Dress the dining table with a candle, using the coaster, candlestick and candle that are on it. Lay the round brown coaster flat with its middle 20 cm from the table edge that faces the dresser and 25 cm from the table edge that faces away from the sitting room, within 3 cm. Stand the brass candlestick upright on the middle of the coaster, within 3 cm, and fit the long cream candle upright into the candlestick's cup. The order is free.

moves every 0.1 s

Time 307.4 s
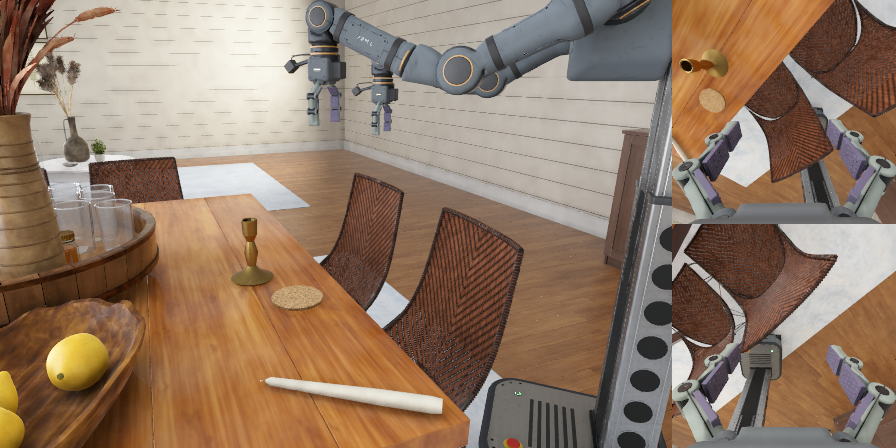C517 R539539629500600500540500592106e612500597 L495523529500600500540500591106e566495499

R502500499 L502500499
R499495500500500501500 L500502494500499501500
R495486502501500503500 L499505484500497502500
R490476504502500504500 L496510469501494504500
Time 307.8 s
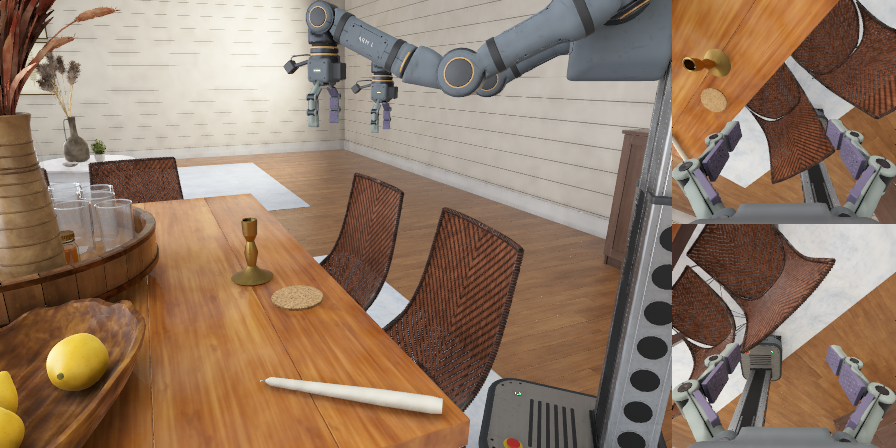C517 R538537629498600501540500592106e612500597 L495524527499600500539500592106e566496497

R487469505503500505500 L494514455501491506500
R486465505503500506500 L492518444501489508500
R486463504503500507500 L491520438501488508500
R486463505503500507500 L490521437501487508500
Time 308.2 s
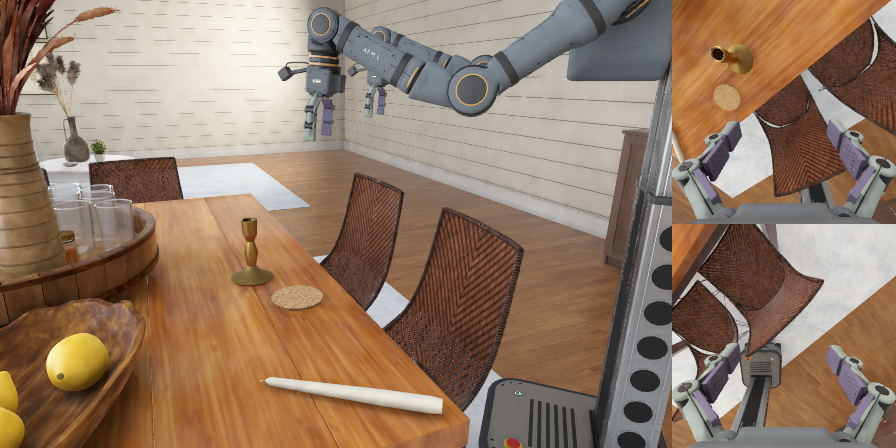C517 R532524631491600504540500592106e609495598 L491530508490599501526502597106e568505485

R487464506503500507500 L490520438501487509500
R487465506503500507500 L490519439501487509500
R489465505502500507500 L490519439501487509500
R490467504502500506500 L490520439501487509500
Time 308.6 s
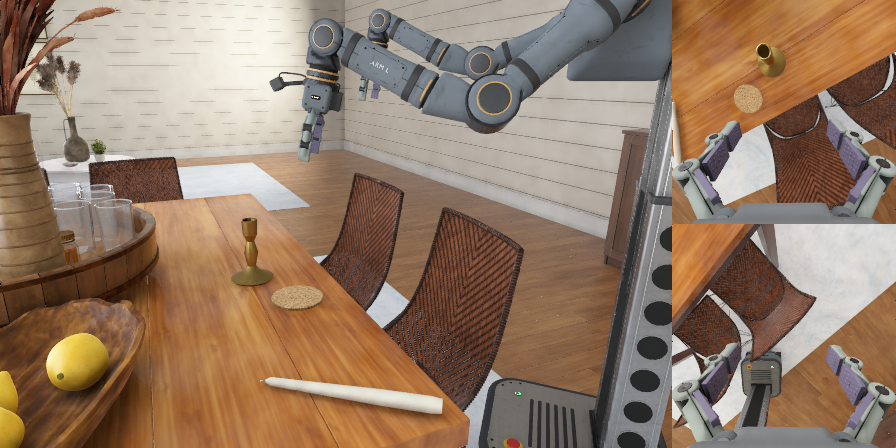C517 R527512633483598507540500592106e607489599 L487537486479598500510502599106e572510466

R492471504502500505500 L490520438501487509500
R495481503502500504500 L491519439501488509500
L492518441501488508500
L493515450501490507500
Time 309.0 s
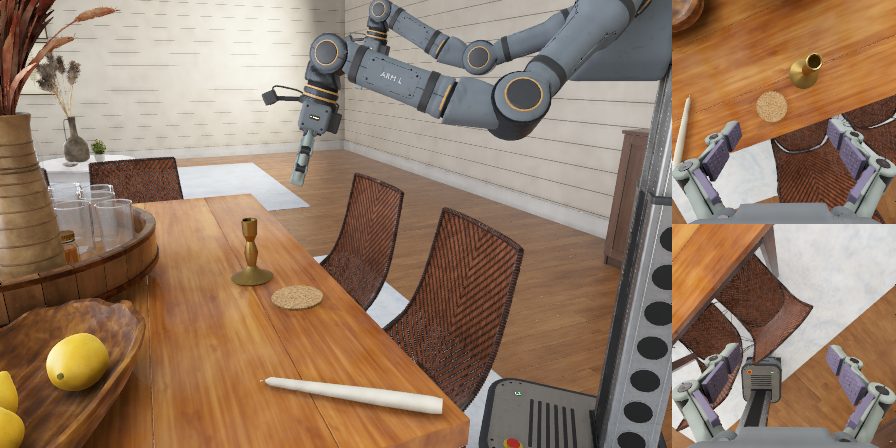C517 R525505634479597509540500592106e605485600 L483543465470595498495500600106e576510449

R502500500 L495512462500492506500
L498507477500495504500
hold
R502501501
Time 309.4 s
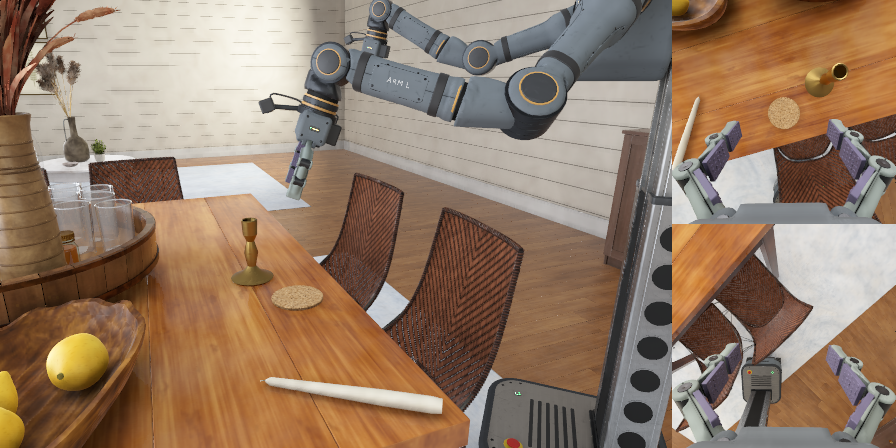C517 R525505634479597510540500592106e605485600 L481546457466594497489500599106e579508442

L501500500
hold
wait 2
L502500501
R504501501 L503500501
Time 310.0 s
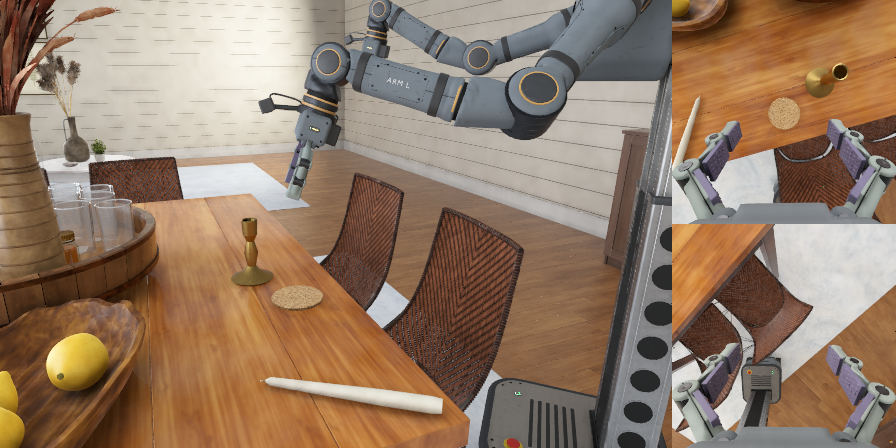C517 R525505634479597510540500592106e605485600 L481546457466594497489500599106e579508442

hold
L503500501
hold
R502501500
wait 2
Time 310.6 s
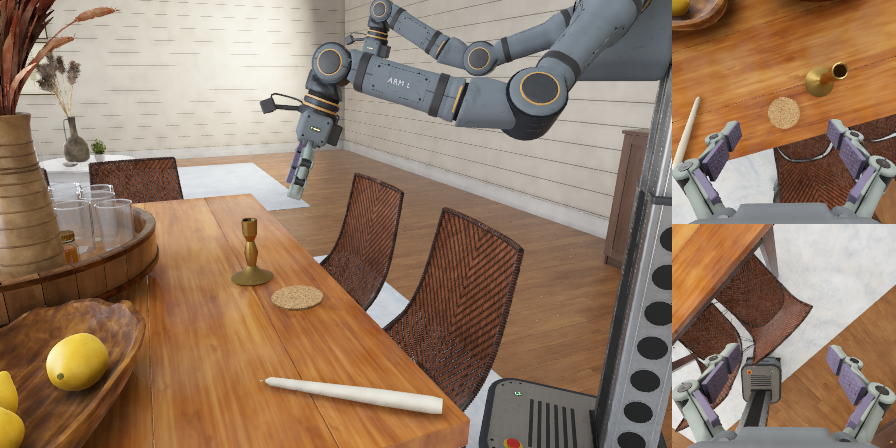C517 R526505634479597510540500592106e605486600 L481546457466594497489500599106e579509442

R502504500e498498501 L502503500e498503503
R502510500e498504501 L502509500e498509503
R502517500e498511501 L501517500e498516503
R502524500e499518501 L501524501e498522503
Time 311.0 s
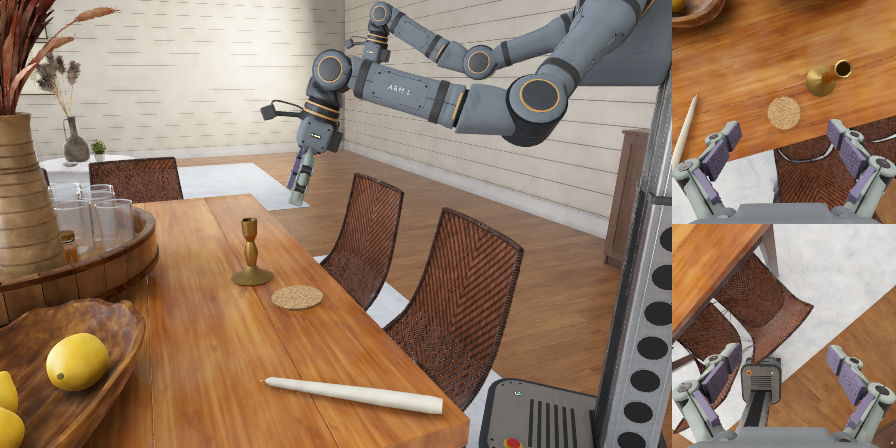C517 R526509634479597509540500592106e605488600 L482550457466594497489500599106e579511442

R502531501e499522501 L501530501e498526504
R502532501e499524501 L501530501e499527503
R502529501e499523501 L502528500e498526503
R502526500e498521501 L502526500e498525502
